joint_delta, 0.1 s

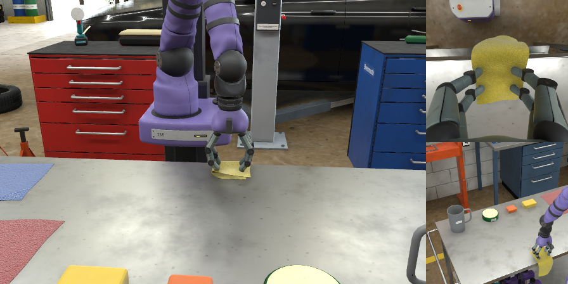R joints -33 24 -1 131 2 25 -60, 369 189 867, 0 1 -100, 0 100 1, 48, tips 18 -32 147, 18 32 147, -18 32 147, -18 -32 147. Torso joints 529. Camera 1342 229 1305, -93 -8 -36, -8 100 0

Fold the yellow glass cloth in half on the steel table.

R507513499481497511495501t500500500i500502501m500500500r500500500
